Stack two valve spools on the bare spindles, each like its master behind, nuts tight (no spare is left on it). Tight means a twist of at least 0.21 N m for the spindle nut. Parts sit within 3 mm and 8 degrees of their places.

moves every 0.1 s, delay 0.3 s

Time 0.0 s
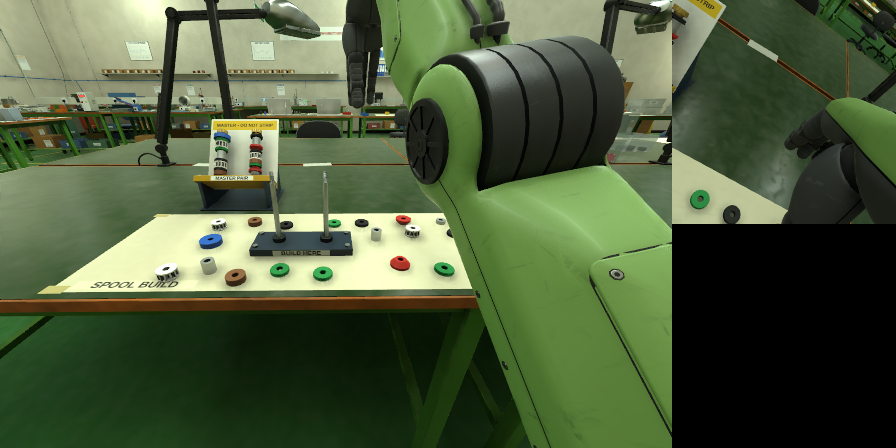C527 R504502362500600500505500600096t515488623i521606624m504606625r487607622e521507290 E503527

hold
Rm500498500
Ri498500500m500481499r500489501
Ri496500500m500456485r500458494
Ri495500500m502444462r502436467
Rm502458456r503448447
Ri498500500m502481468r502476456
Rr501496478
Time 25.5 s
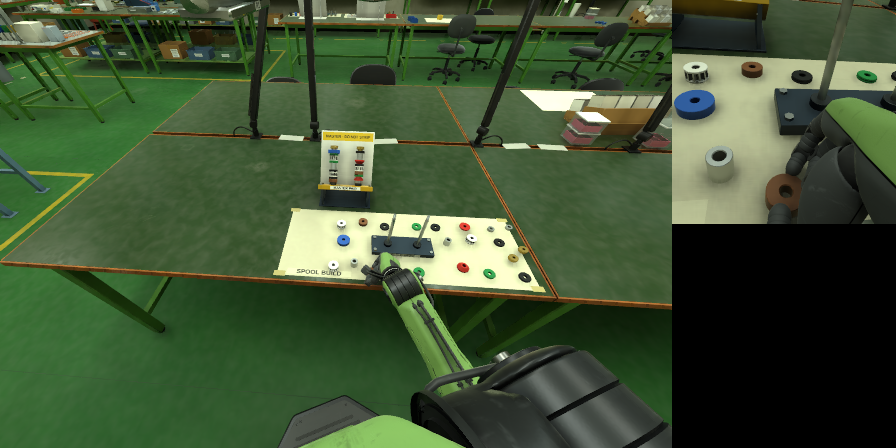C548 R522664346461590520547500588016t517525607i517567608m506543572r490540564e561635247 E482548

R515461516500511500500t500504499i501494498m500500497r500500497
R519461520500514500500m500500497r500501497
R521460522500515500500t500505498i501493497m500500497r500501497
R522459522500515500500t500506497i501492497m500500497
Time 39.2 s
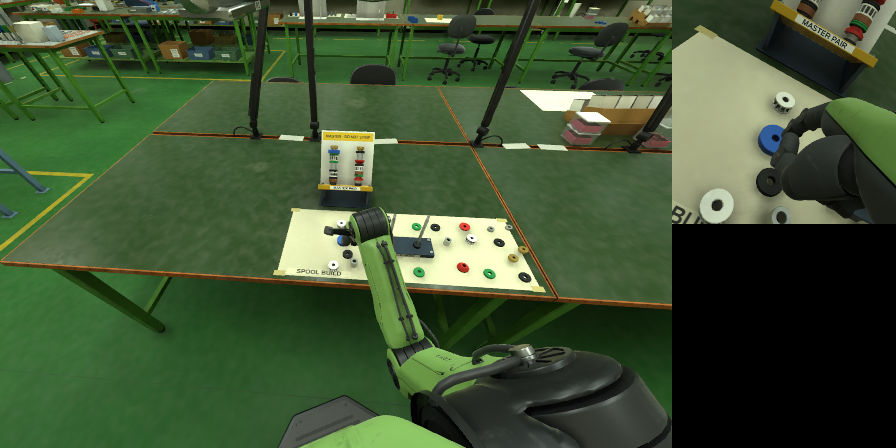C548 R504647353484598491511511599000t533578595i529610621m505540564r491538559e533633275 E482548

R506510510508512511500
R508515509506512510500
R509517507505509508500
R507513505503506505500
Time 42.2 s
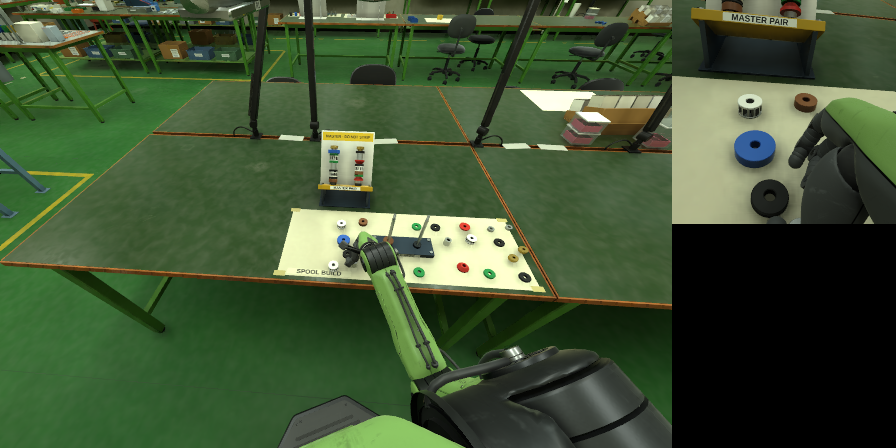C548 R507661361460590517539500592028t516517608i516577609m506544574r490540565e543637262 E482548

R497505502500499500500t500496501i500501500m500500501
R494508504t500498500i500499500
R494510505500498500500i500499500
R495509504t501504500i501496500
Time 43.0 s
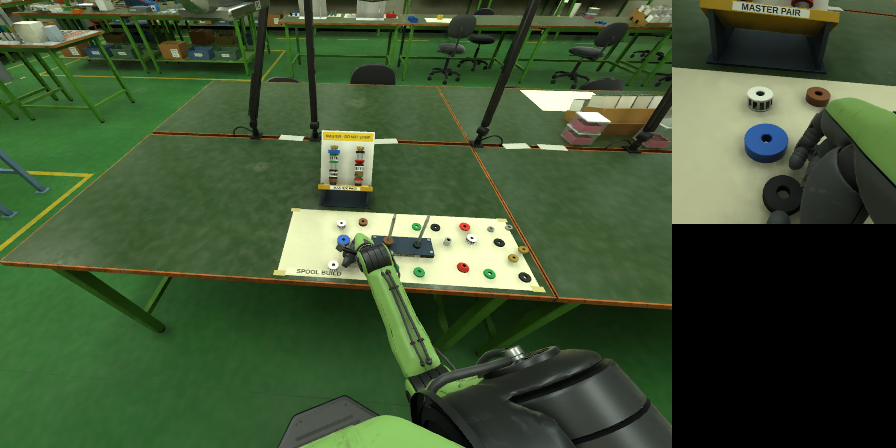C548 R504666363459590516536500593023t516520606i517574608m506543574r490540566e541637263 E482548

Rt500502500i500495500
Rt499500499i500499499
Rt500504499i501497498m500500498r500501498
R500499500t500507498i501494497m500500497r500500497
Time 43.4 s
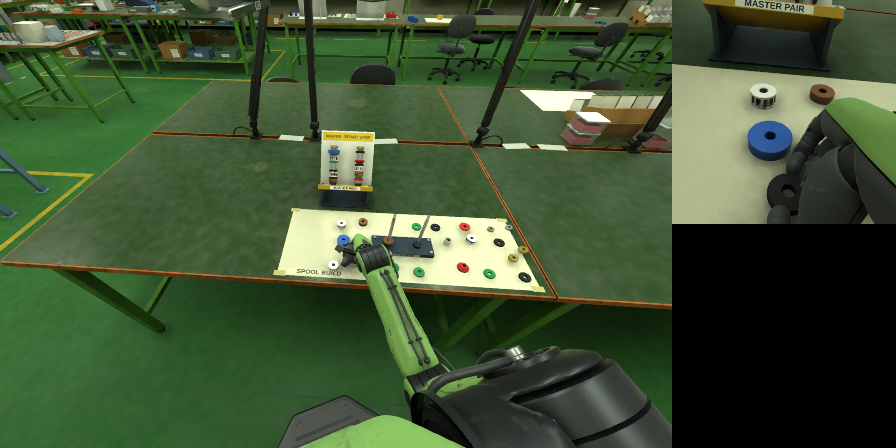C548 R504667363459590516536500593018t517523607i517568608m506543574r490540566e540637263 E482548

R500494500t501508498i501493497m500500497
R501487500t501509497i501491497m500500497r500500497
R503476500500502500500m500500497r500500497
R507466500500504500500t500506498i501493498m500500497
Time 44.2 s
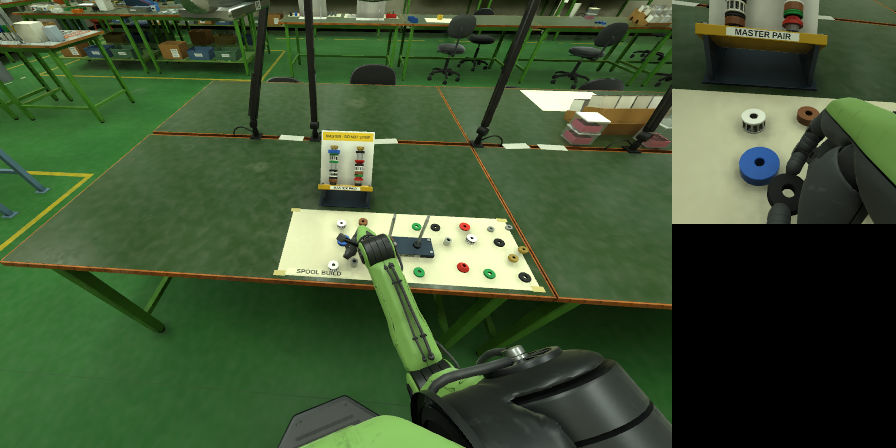C548 R506655363460590518540500592017t517524607i517568608m506544568r491540561e542636266 E482548

R524457502499512499500t500507497i501491496
R527461503500513500500t500508497i502490496m500501498r499501499
R531470503500515500500t500509497i502489496r499501499
R535481503500516500500m500501499
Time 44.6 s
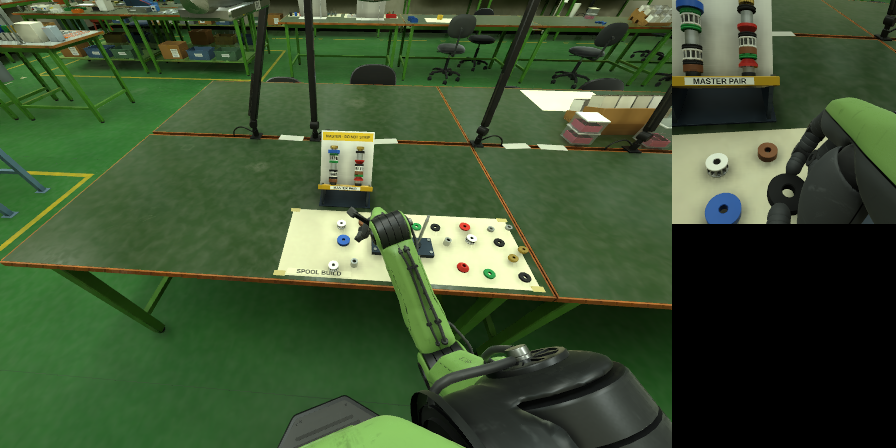C548 R517633364463590524555500583017t517524607i517568608m506544564r490541557e550631277 E482548

R536490503500516500500r500501499
R535496502500515500500t500508497i501491496
R530499501499513499500t500505498i501494498
R522500500499509499500t500504498i501495498
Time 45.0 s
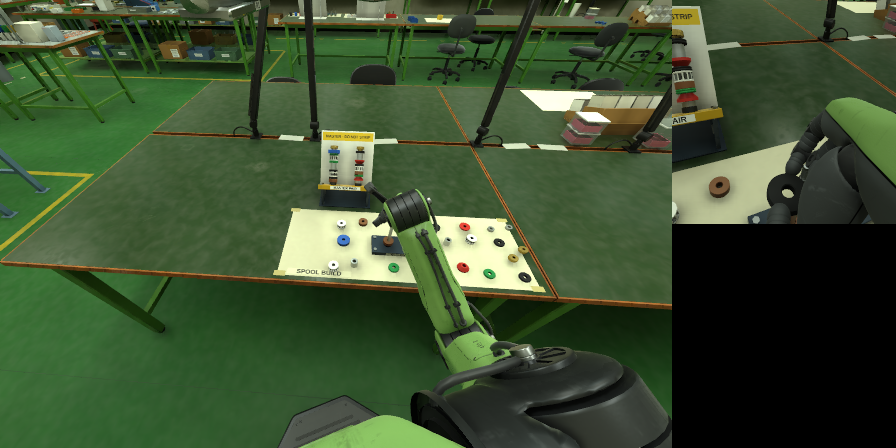C548 R532623366470590532573500568017t517524607i517568608m506545563r490542556e560626283 E482548

R512500500500505500500
hold
Rm500500501
hold
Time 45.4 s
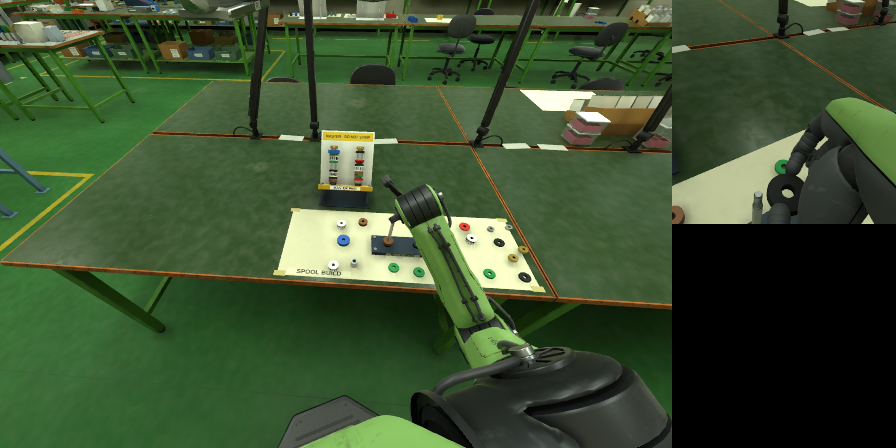C548 R542623366475590536582500557017t517524607i517568608m506545563r490543556e566623283 E482548

R499500501500499500500i501494497
R493503508500496500500m500500499
R487507515500493500500t500505498
R489509514500494500500
R494509508500496500500
R498511502i501493498
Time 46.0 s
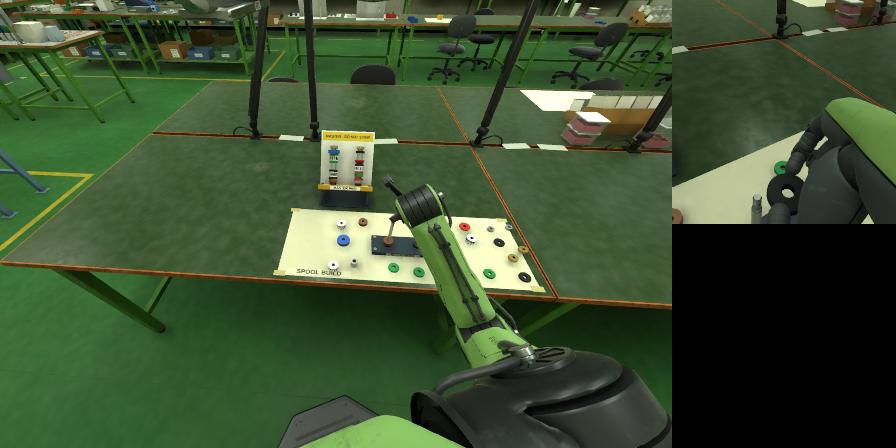C548 R540624368474590536581500559017t517524607i518568608m506545564r490543556e565623284 E482548

R499513500500498500500
R499515500
R500519500500498500500i501493497
R500527500501497500500
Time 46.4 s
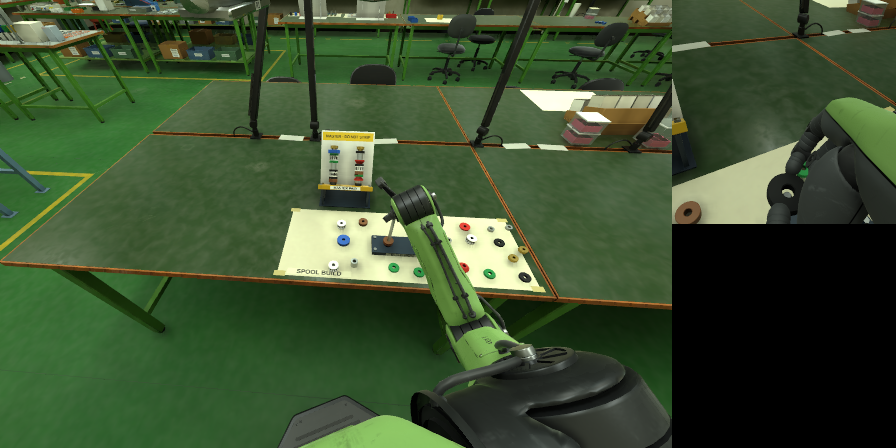C548 R537629372472590533577500564017t517524607i518568608m506545563r490543556e562625283 E482548

R500534501501496500500
R501539501500495500500
R500541500500495500500t500506497
R500534499500495500500i501493497
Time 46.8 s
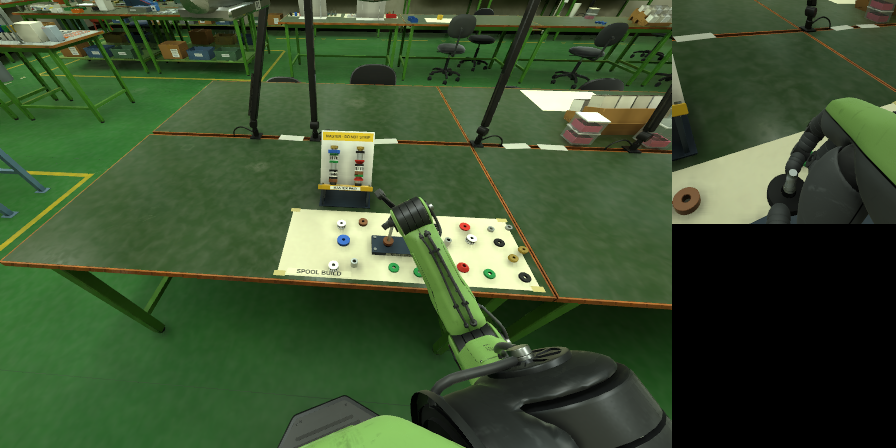C548 R537637372471590532574500567017t517524607i518568608m506545563r490543556e563627279 E482548

R500525499500497500500t500505498i501495498
R500514500500498500500t499502499i500498499
R501506500t500499500i500501500
Rt499497500i499502500
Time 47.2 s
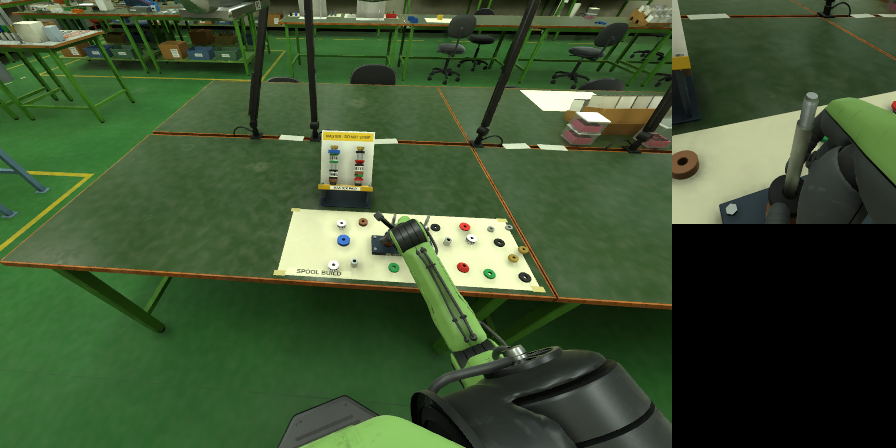C548 R537655372468590530569500573017t518524607i518567608m506545563r490543556e563629271 E482548

Rt499495501i500503500
Rt499494501i500504500
Rt498495500i499506500m500499505r500498504
Rt499498499m500499506r500497506
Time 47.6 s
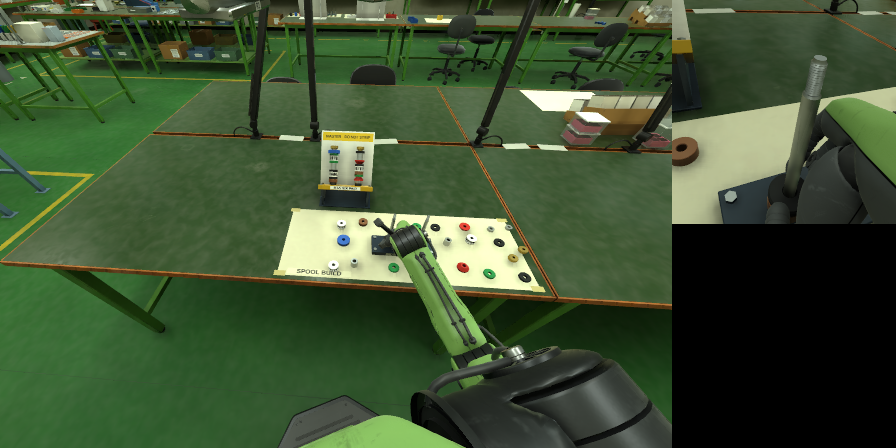C548 R537657372468590530568500574018t518524607i517569608m506545563r490543556e563630271 E482548

Rm500500506r500497507
R499499500m500500506r500499506
Rm500500506
Rr500501503
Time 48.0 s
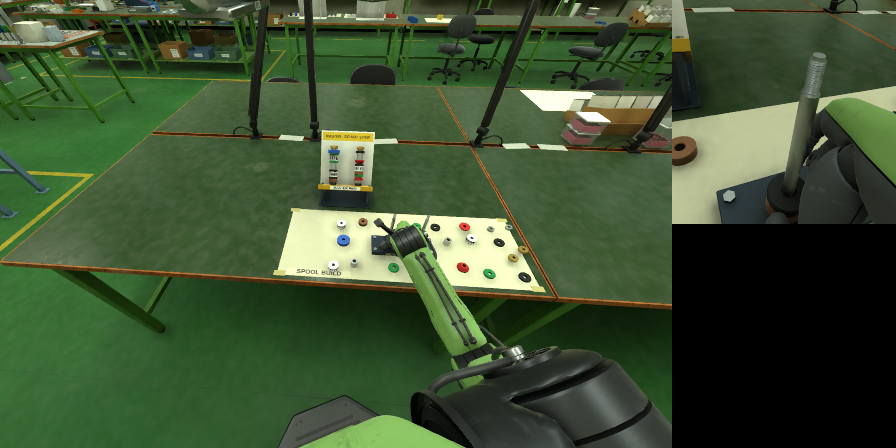C548 R537657372468590530568500573027t516518607i516575608m506544567r490540560e563630271 E482548

hold
hold
R500485500500502500500
R500469500500504500500
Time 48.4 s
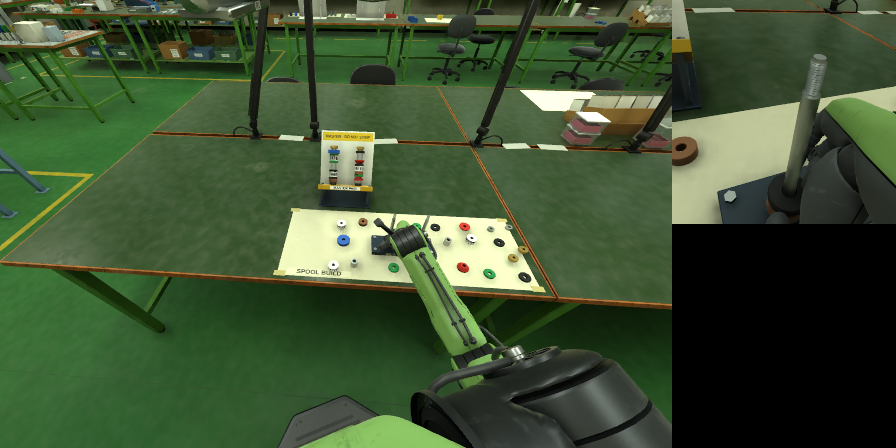C548 R537657372468590530568500573027t516518606i516575608m506544574r490540566e563630271 E482548

R498456500500505500500
R497450501500506500500
R499448500500507500500
R502451499500507500500
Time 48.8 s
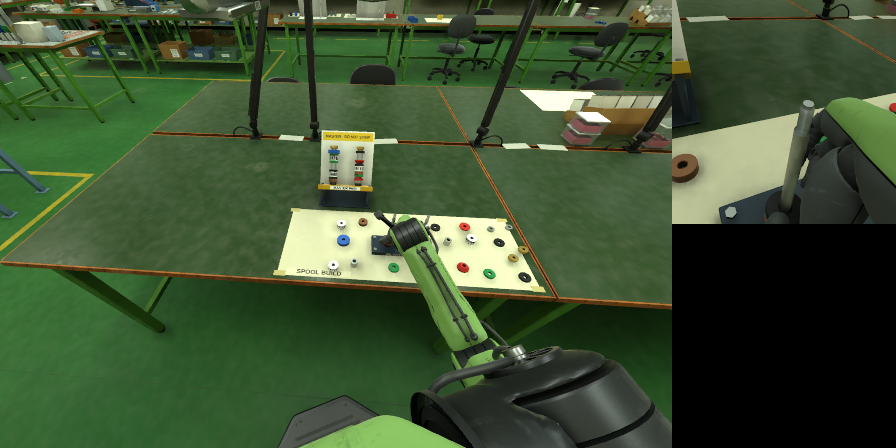C548 R537646372469590531571500570027t516518606i516575608m506544574r490541566e563628275 E482548

R513461498500510500500
R524474498499514500500
R533488497499516500500
R537498497500517500500t500501500i500499500
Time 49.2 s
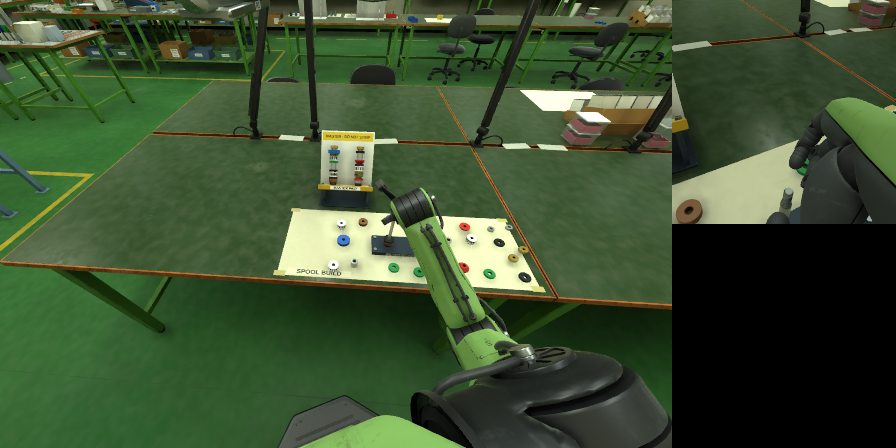C548 R539625372473590535579500561027t516518606i516575608m506544574r490541566e563623285 E482548

R537501497500517500500t500503500i501497499r500500499
R536500496500517500500t500501500i500499500r500499500
R536500496500518499500
R535500496500518499500
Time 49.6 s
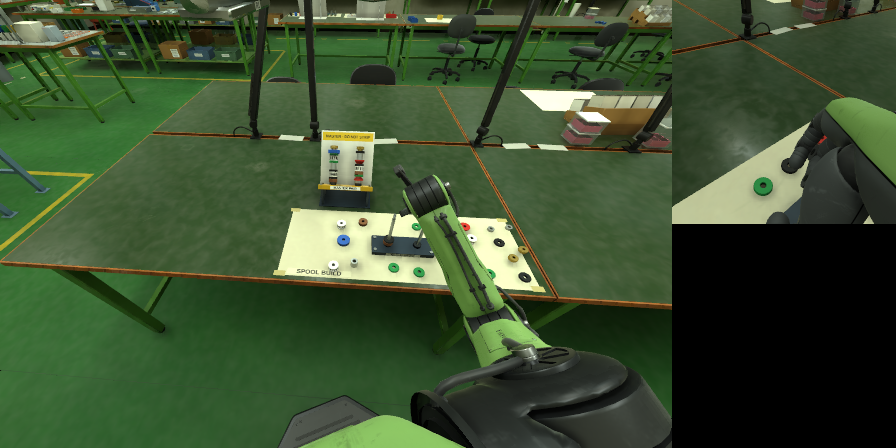C548 R552622371481590540591501542026t516518606i516575608m506544574r490541566e570619286 E482548

R534500496500518499500
R533500497500517499500r500501500
R532500497500517500500
R531500497500517500500
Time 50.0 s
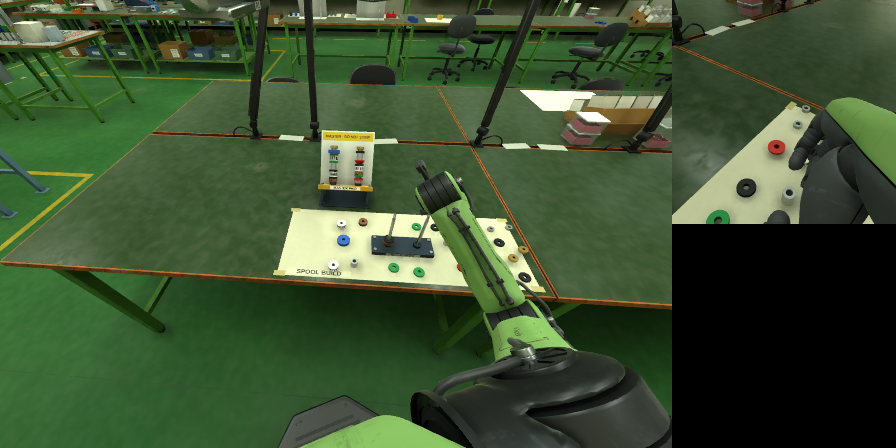C548 R570623369494590544599500513025t516519606i516574608m506544574r490540566e579613286 E482548

R530500497500515499500
R527500497500512498500
R517500498500507498500
hold
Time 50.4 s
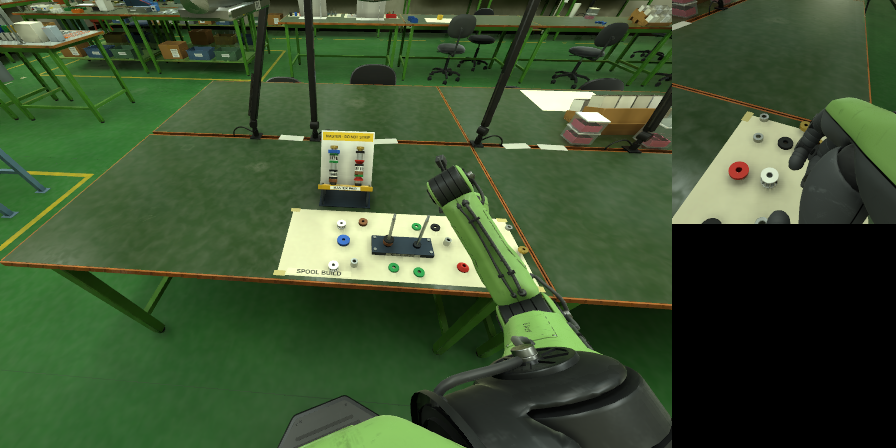C548 R584623368506590544599500488025t516519606i516574608m506544574r490541566e583609287 E482548

hold
hold
B500500503
B500500514
B500500529
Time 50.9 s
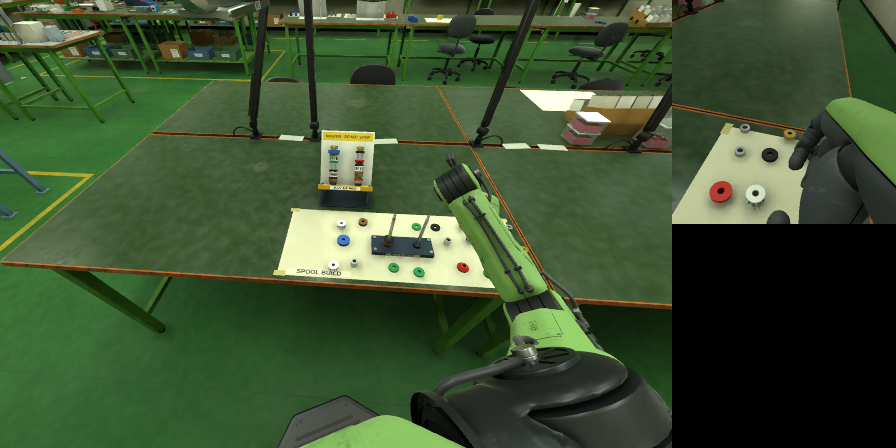C548 R588623368509590544598498482025t516519606i516574608m506544574r490541566e585608287 E482548

R498500501500500500500 B500500543
B500500554
B500500563
B500500569
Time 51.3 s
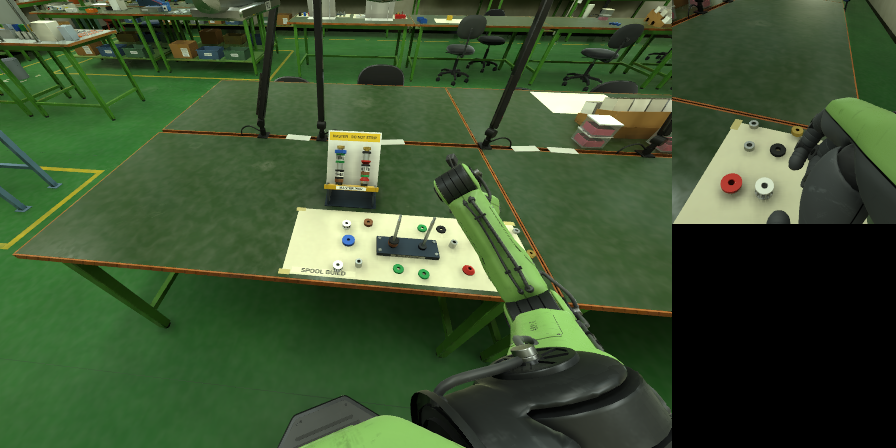C548 R588623368509590544598498482025t516519606i516574608m506544574r490541566e584608288 E482548

R499499500 B500500572
B500500571
B500500567
B500500560
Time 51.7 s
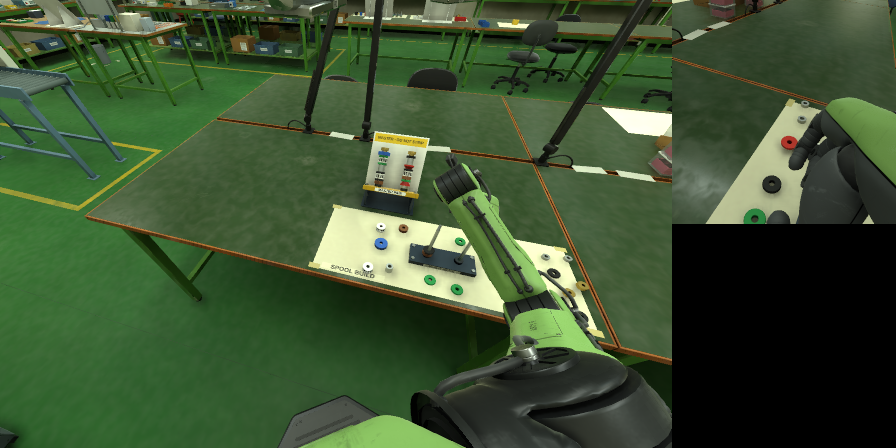C548 R588623368509590544598499482025t516519606i516574608m506544574r490541566e584608288 E482548

B500500551
B500500538
R501500500 B500500524
B500500510
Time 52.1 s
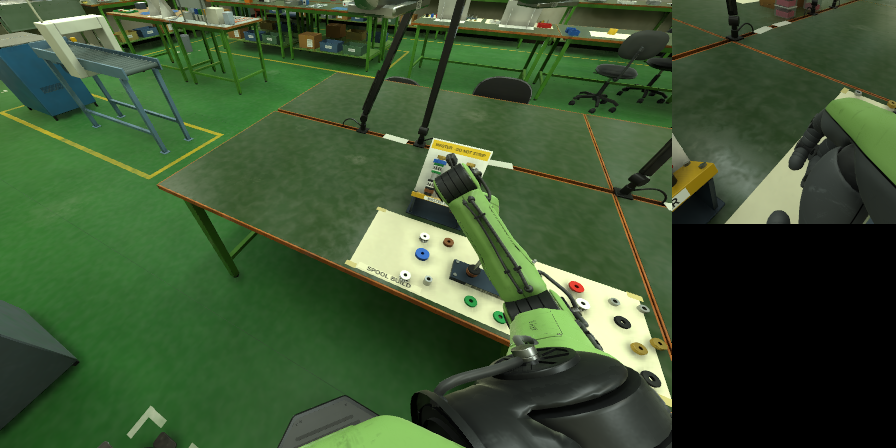C548 R588623368509590543598499482025t516519606i516574608m506544574r490541566e583608289 E482548

R501500499
hold
hold
hold
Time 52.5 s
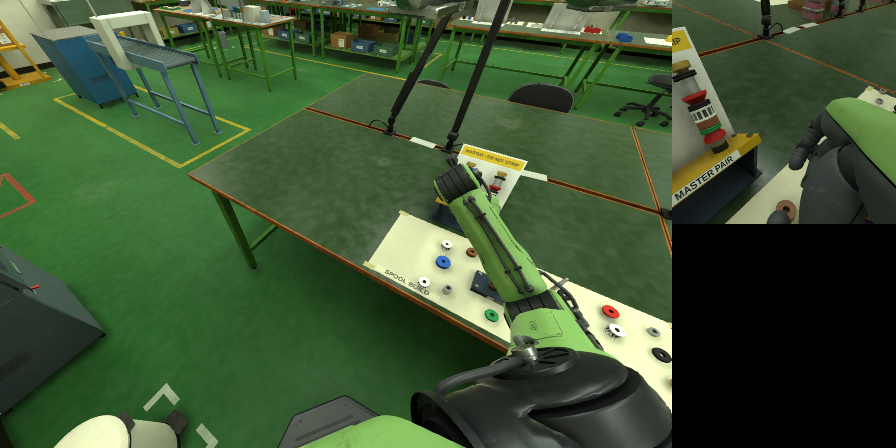C548 R588623368509590543598498482025t516519606i516574608m506544574r490541566e585608287 E482548

R498516501500497500500
R497533501500494501500
R497544501500490501500
R496549502500487501500
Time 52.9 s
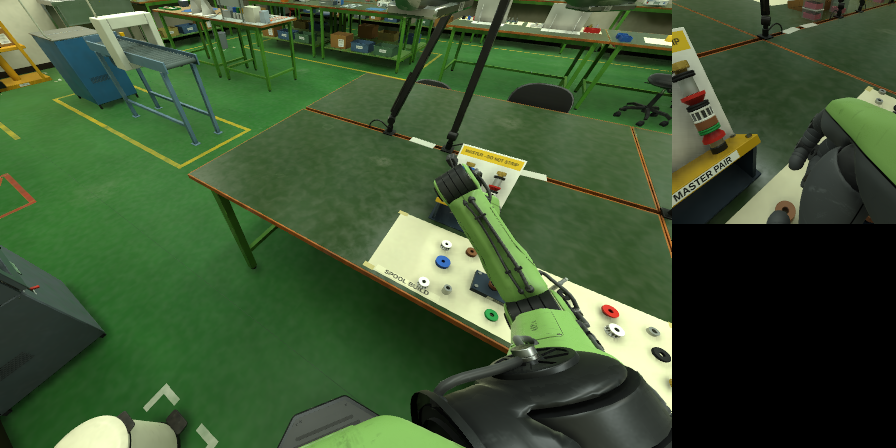C548 R588623368509589544598498483025t516519606i516574608m506544574r490541566e585609286 E482548

R496552502500485501500
R496549503500485501500
R497540502500487501500
R498528502500490500500
